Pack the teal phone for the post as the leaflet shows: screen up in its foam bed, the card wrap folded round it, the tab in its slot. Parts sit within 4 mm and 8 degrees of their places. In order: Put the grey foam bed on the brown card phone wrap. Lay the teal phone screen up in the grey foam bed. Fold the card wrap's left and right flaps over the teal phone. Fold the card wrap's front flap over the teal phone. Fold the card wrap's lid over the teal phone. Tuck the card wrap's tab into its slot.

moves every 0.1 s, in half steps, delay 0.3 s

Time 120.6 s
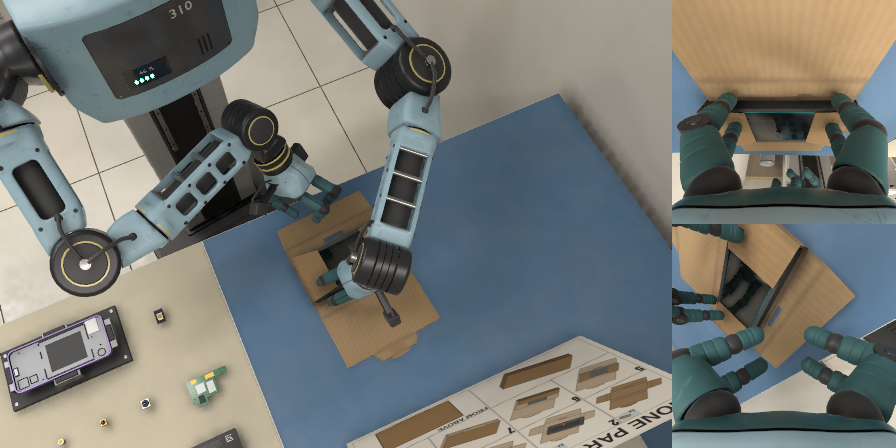C566 R481754366538589473423546544034t519475609i519525610m481525610r481475609e404708326 L499758338485595528412499453099t519557631i519443631m481442631r481558631e520701398

R506522508513560504500e532498528
R503516505511540504500 Lm500501500
R499508503505520502500 Lr500497501
hold
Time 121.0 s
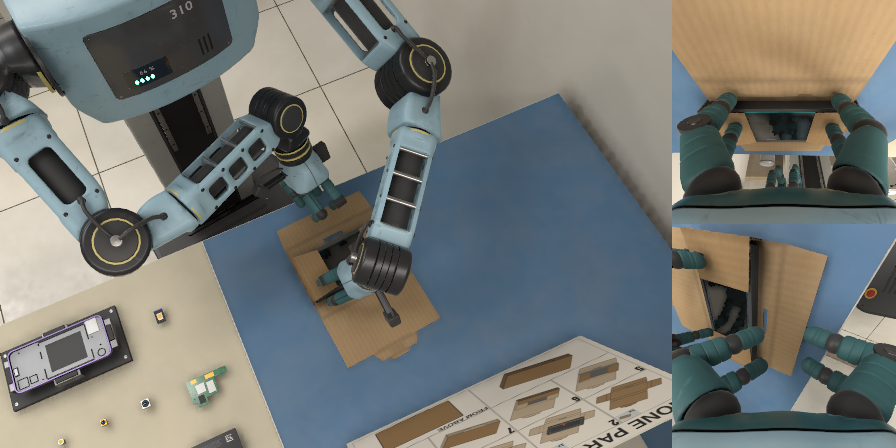C566 R483757368522592468446539575034t519475609i519525610m481525610r481475609e415703331 L499758338485595528412499453099t519557631i519443631m481442631r481558631e520701398

hold
Lm500502501
hold
R497500499
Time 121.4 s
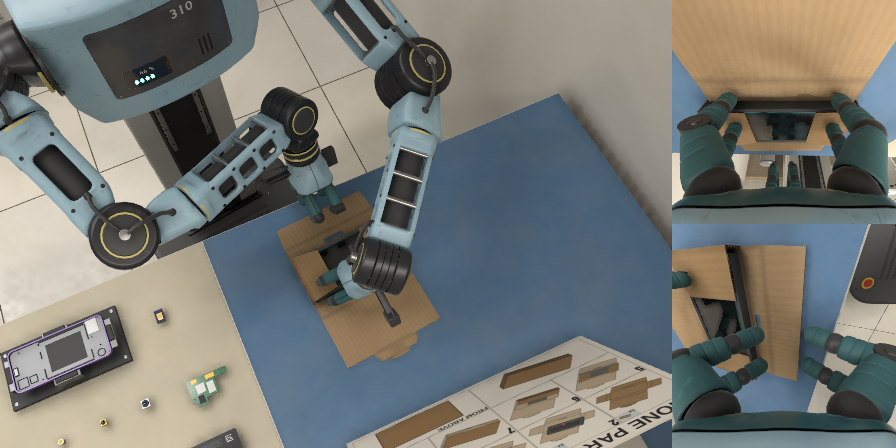C566 R483758368517593469456536582034t519475609i519525610m481525610r481475609e418704334 L499758338485595527412499453099t519557631i519443631m481442631r481558631e520701398

R495500498 L496504502 B500502499
R490500498 L491504500r500496502 B501505497
R486500498500498500500 L488506499 B502508496
R482500496 L486506498501498497500 B502511495
R479500495500496500500 L483506498501496497500 B502513494
R477500494 L481506499 B502514494
